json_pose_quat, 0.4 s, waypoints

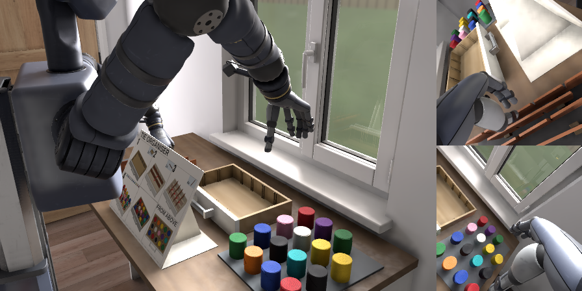R 491 -146 407, 0 0 -100, 87 50 0, 96, tips 15 -12 123, 21 106 124, 4 106 125, -13 107 122, -28 104 102. L 341 532 83, -1 7 -100, -22 97 7, 9, tips 15 -35 124, 24 -59 126, 6 -59 125, -10 -40 66, -22 -39 59. Camera 47 -913 753, 32 87 -38, 93 -36 -2
{"right": {"position": [0.491, -0.146, 0.407], "rotation": [0.001, -0.502, -0.865, 0.001], "gripper": 0.096, "thumb": [0.015, -0.012, 0.123], "index": [0.021, 0.106, 0.124], "middle": [0.004, 0.106, 0.125], "ring": [-0.013, 0.107, 0.122], "little": [-0.028, 0.104, 0.102]}, "left": {"position": [0.341, 0.532, 0.083], "rotation": [0.003, 0.112, -0.993, -0.036], "gripper": 0.009, "thumb": [0.015, -0.035, 0.124], "index": [0.024, -0.059, 0.126], "middle": [0.006, -0.059, 0.125], "ring": [-0.010, -0.040, 0.066], "little": [-0.022, -0.039, 0.059]}}

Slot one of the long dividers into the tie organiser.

{"left": {"position": [0.342, 0.530, 0.057], "thumb": [0.015, -0.034, 0.124], "ring": [-0.010, -0.040, 0.065], "little": [-0.021, -0.039, 0.059]}}
